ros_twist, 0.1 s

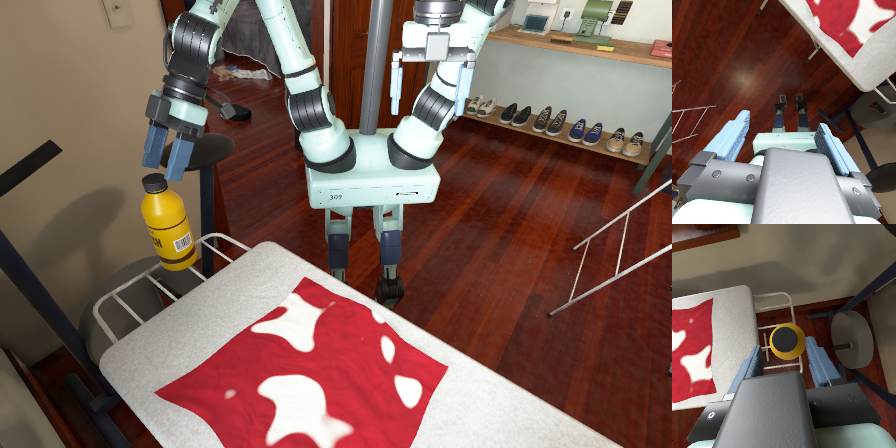R 308 -465 1077, 38 -38 -84, -70 -71 1, 60. L 333 -8 1187, 5 5 -100, -25 -97 -6, 94. Camera 900 -243 1400, -77 12 -62, 13 99 3

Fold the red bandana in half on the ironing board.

right_twist: {linear: {x: 0.072, y: 0.105, z: 0.022}, angular: {x: -0.02, y: 0.24, z: 0.51}}
right_gripper: {position: 0.060}
left_twist: {linear: {x: 0.100, y: -0.026, z: -0.082}, angular: {x: 0.15, y: -0.10, z: -0.66}}
left_gripper: {position: 0.094}
